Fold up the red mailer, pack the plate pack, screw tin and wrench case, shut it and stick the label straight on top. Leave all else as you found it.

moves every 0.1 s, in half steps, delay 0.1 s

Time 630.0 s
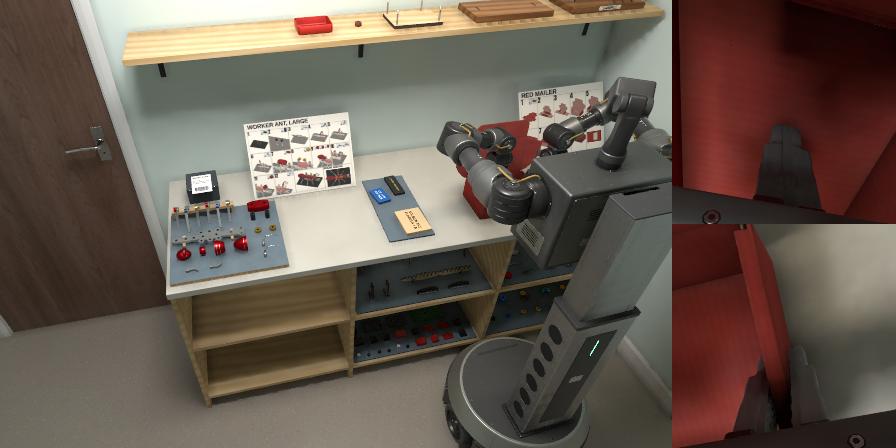C542 R692803637492596528597502523010e747705636 L657809628513599504478499597000e598719599

L497516499
R496496500501500502497
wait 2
R496500502502498499500
R496506502503498496500
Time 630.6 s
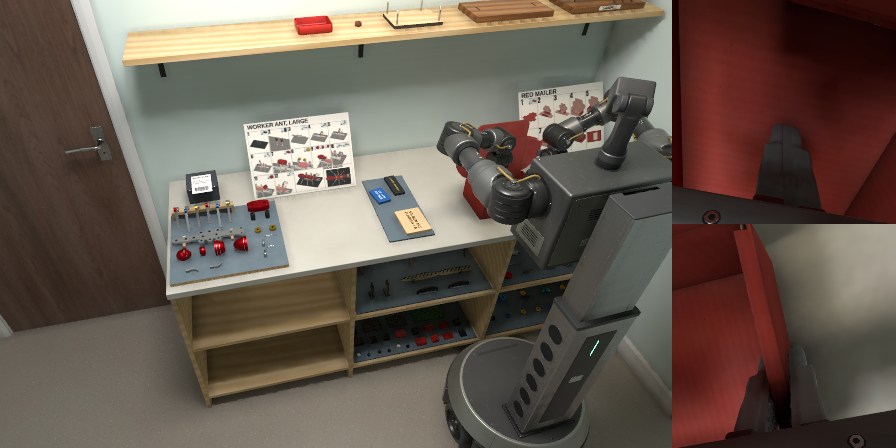C542 R692803637492596529597501523010e746705636 L657809628513599504478499597000e598719599

R497512504
R496520505504500498500 L497518499
R497526506504500500500
R495532507
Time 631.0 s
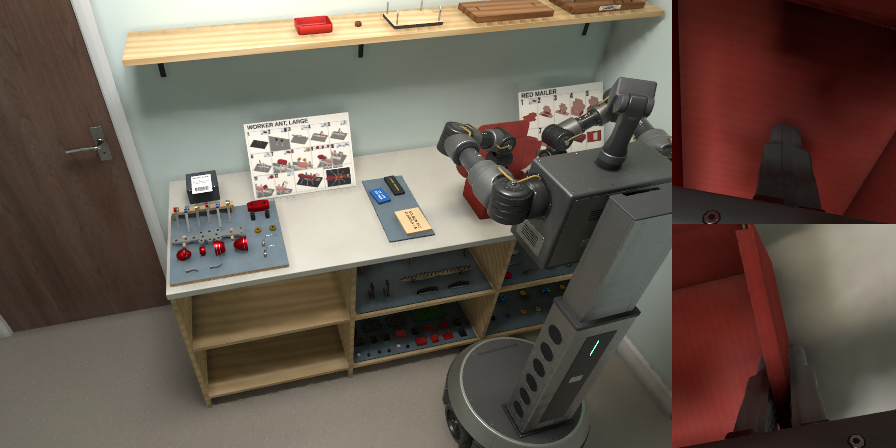C542 R692803637494595530597499523010e745705636 L657809628513599504478499597000e598719599

R495534507 L497520499
R495532507500500500500
R494530506
R495528503
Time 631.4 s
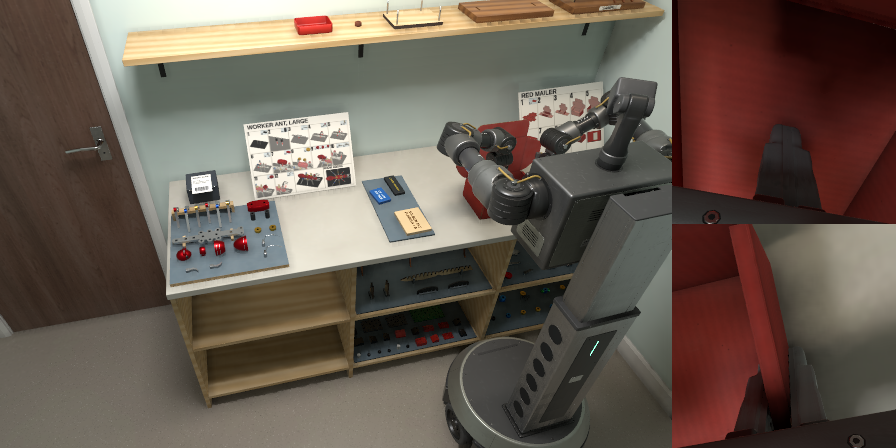C542 R692807638494594532597499523010e744709636 L657809628513599504478498597000e598719599

R496526502
R496526500
R496528500
R496528500
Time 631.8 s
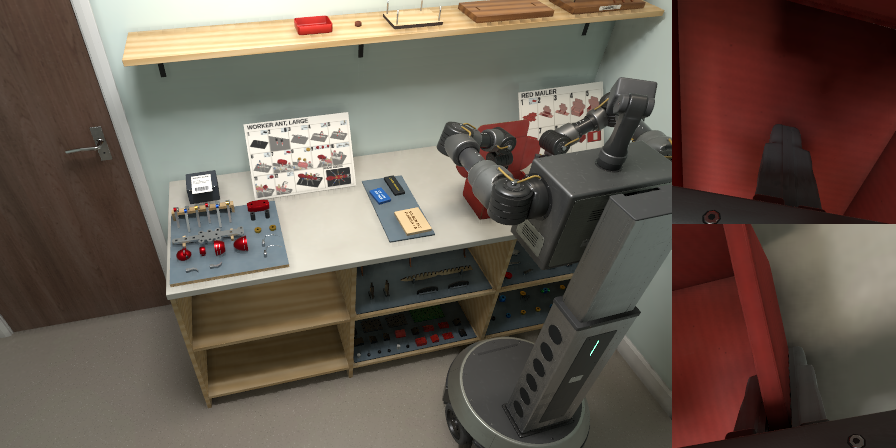C542 R692808638493594532597499523010e744710636 L657809628513599504478499597000e598719599

hold
hold
hold
R495520503
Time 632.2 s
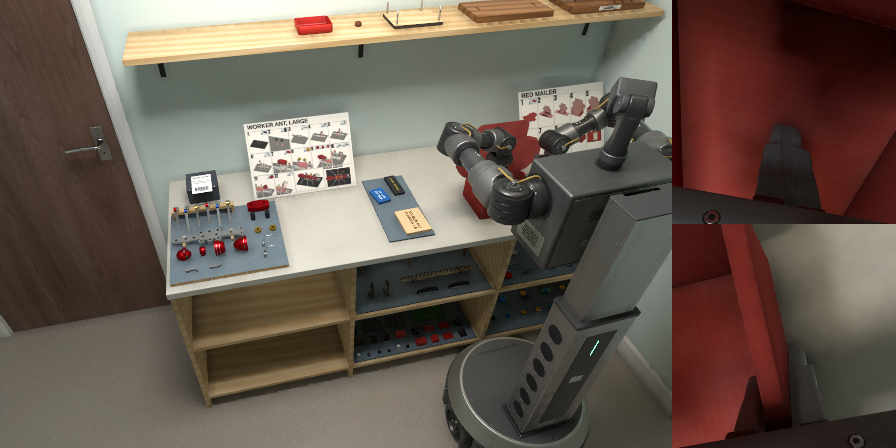C542 R692809638494595531597499523009e744710636 L657809628513599505478498597000e598719599

R495514503503498501509
R495508503
R497502504503500501517
R497500504
R496496502 L497516499498500501514
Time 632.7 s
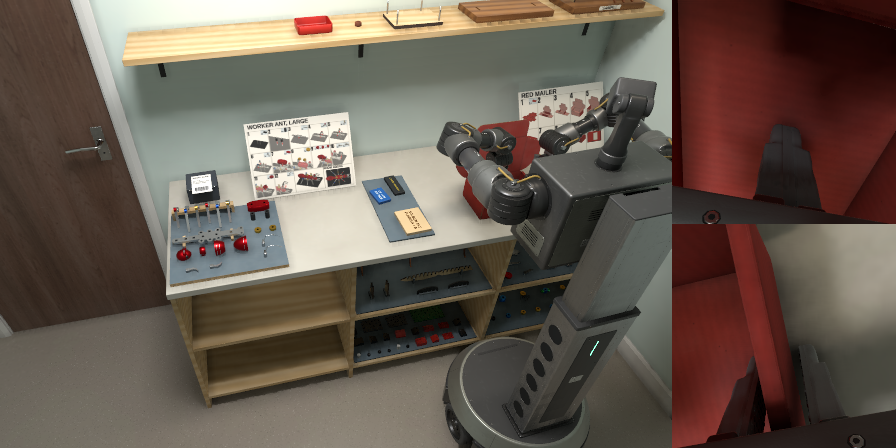C542 R692808638493595531597499523030e745710636 L657809628513599504478499597000e598719599

R497488499 L496498497498500501507
R499476498500500500500 L495476496501500502512
R501458497e497460499 L496450493
R503442496497500499500 L491434489500498500520
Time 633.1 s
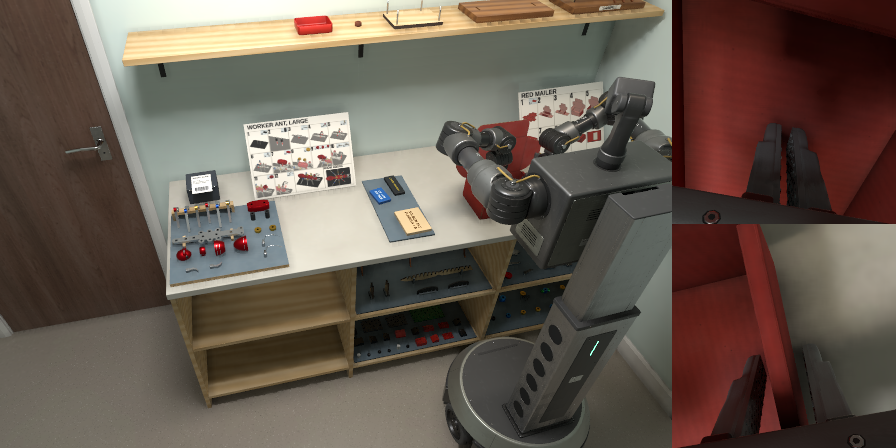C542 R691806638493595532597499523030e744708636 L656808628512599504478499597004e597717599

R507432496495498498500 L479432482496492502500e476446497
R513428499495496498500 L465436478496486505513e471432493
R523430504495492498500 L457440476496480505500
R530434504492488498500 L453446478496478505510e464442485
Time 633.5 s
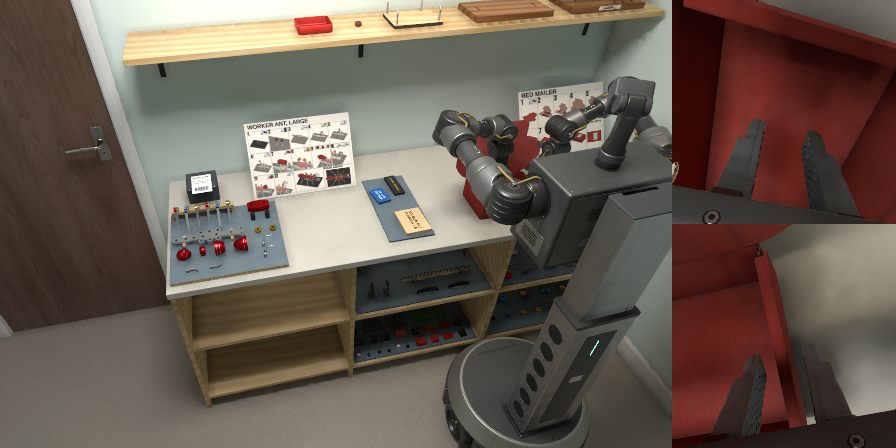C542 R693792637493595529597499525030e747696635 L652794625510599504473499596036e592706598

R536436507489486497500 L449458478496474505500e465446483
R541440512487484498500 L445470478494470506508e467446482
R547446515487478498500 L443480479494468506500
R553452517487474498500 L444486481496468505507
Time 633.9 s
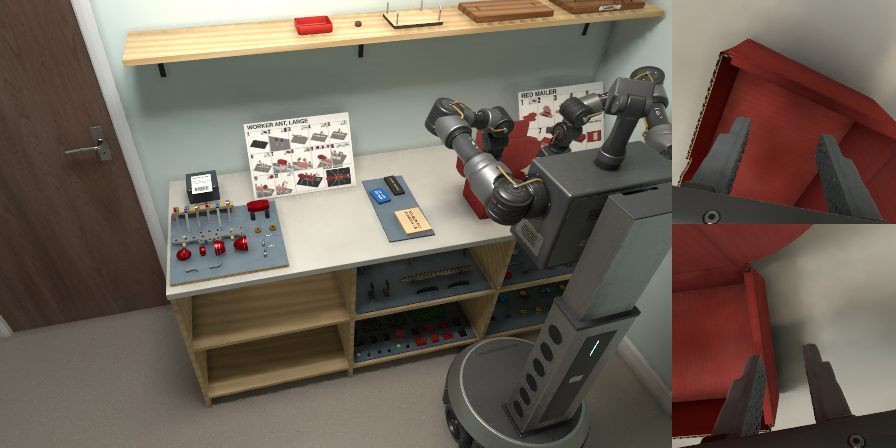C542 R701777639492598521593500536030e764684630 L640784620506600502452501588054e583693594

R554456518489472497500 L448496481496468502500
R550458520490472499500 L451500481496468502506
R543460524492470498500 L449502482497466504500e464494481
R538462527494468497500 L450502484499466503507e469486481
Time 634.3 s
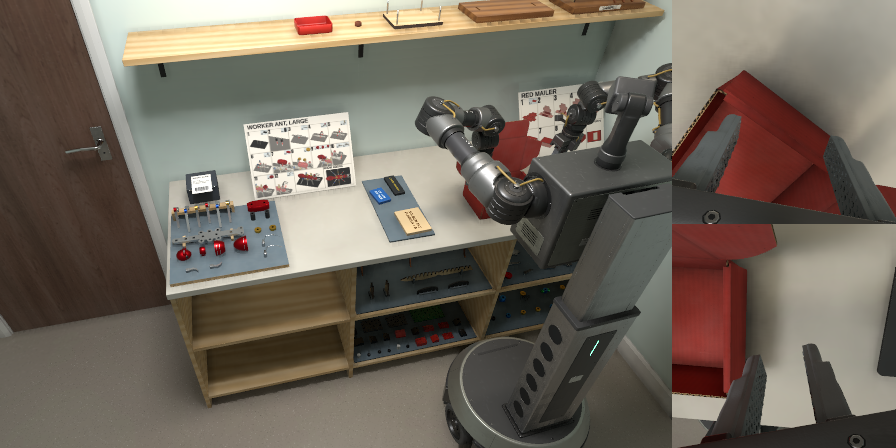C542 R711768643490599512585502552030e775681626 L630783616504600501435502576067e576693591

R534464529495468498500 L451502486499466503500
R531464531495466498500 L453504485499466503506
R532466533495466498500e508478486 L451506481496466502500
R531466531495466498500 L447504483496466502507
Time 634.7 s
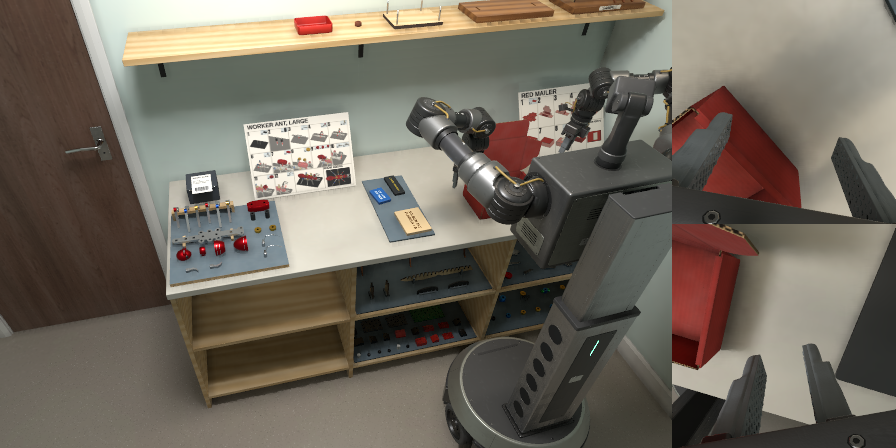C542 R720759649489599504568504573030e781677621 L618783613501600501416501555080e566692586

R529468527496470497500e496472489 L446504482499468503500e463498475
R525472525496474497500 L446506482499468503505e467490473
R517478518497480499500 L445508480499466503500
R512486514499486498500 L441510480498466501506
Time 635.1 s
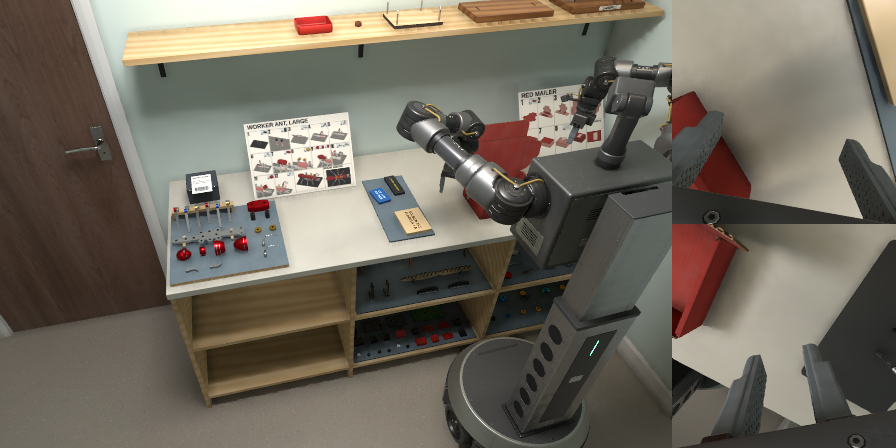C542 R725754655490599499554506584030e781673620 L609784609500600500407500536092e560691581

R507494508499492498500 L437510480498466501500
L430512481498466501505
L429514480501466502500e455508456
L432516480501466502504
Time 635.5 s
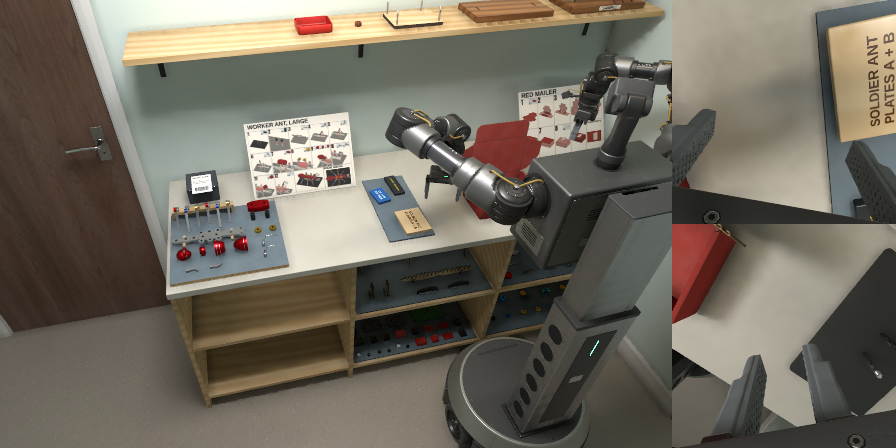C542 R727752656490599498547507588030e780672619 L595786605499600499401499511103e551693574

L432520480500466500500
L432526480500468500504
L438526482500470500500
L447524486500474500500
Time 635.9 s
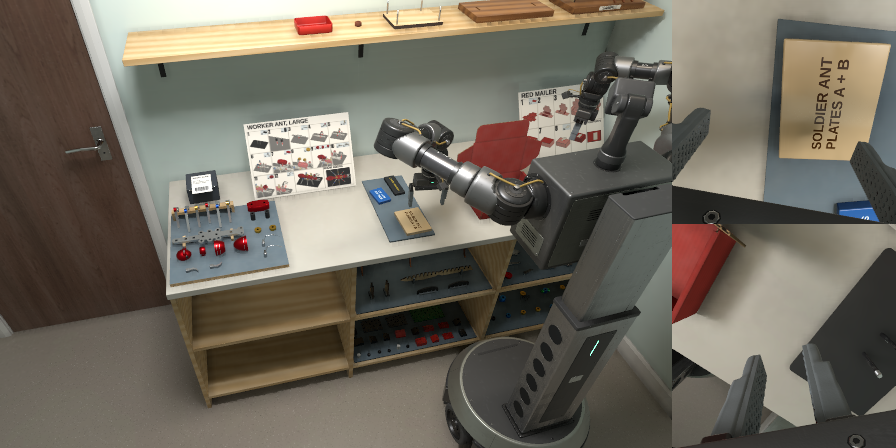C542 R727752656490600498548507588030e780672619 L579791601499600499401499484110e540698562

L464522493501482502500
R500500500 L479522495501488502500e493508492
L490514499
L496506500500498500500
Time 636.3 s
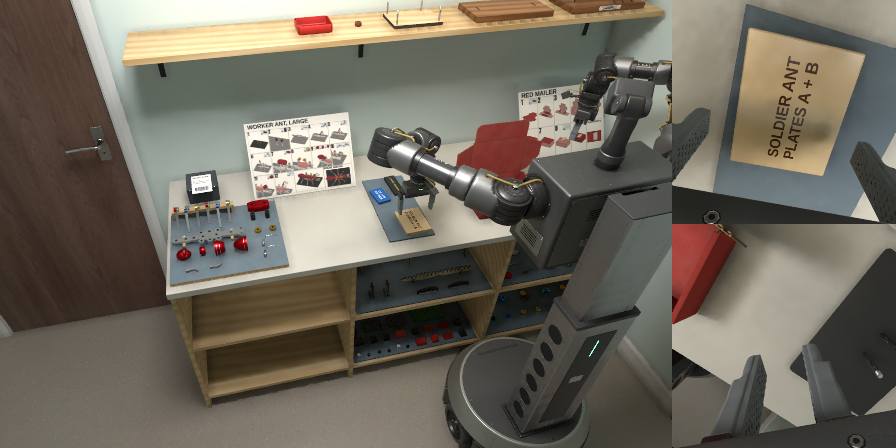C542 R726752656490600498548507588030e780671620 L572796599499600499404499472110e537700559

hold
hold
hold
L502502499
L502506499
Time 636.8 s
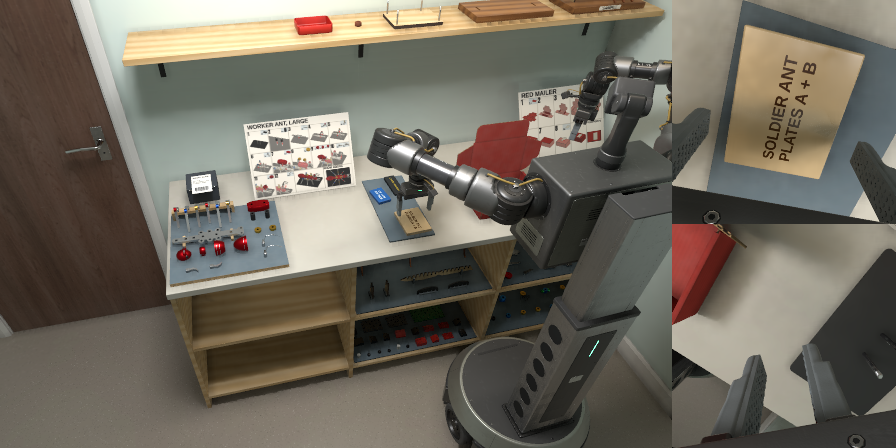C542 R726752656490600498548507588030e780672620 L572796599499600499404499472110e537700559

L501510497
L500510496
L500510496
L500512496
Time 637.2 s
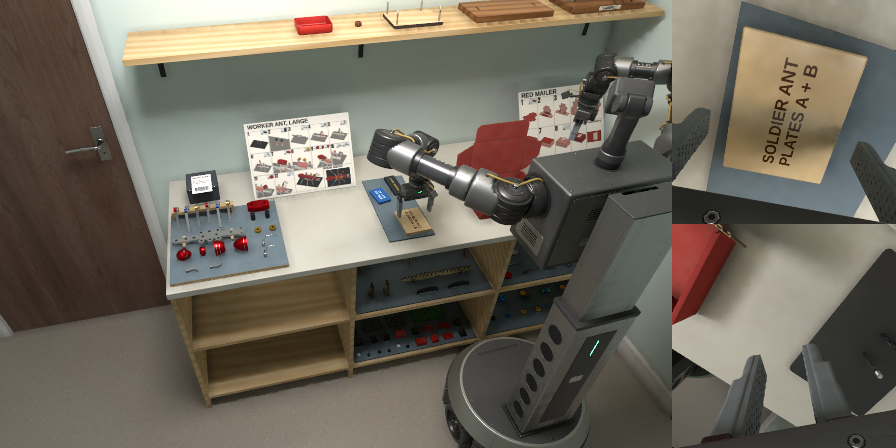C542 R726752656490600498548507588030e780672620 L572798599499600499404499472110e537701559

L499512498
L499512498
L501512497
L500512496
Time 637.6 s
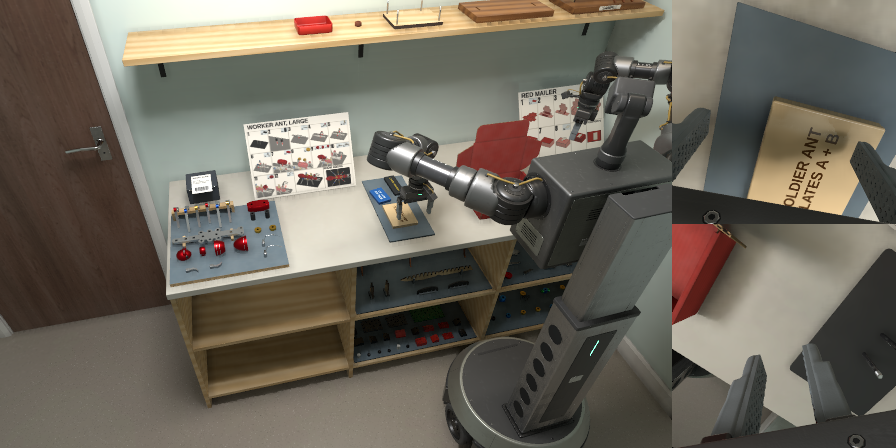C542 R726752656490600498548507588030e780672620 L572801598499600499404499472110e537703559

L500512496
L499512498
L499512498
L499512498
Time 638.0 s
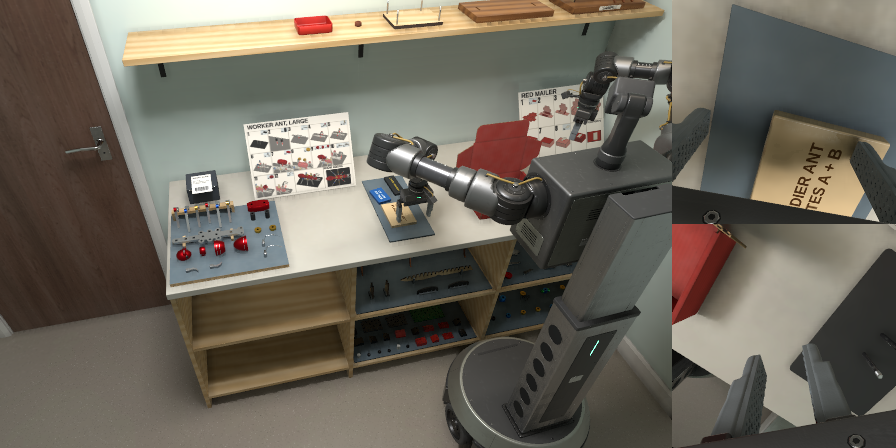C542 R726752656490600498548507588030e780672620 L572803598499600499404499472110e537705559

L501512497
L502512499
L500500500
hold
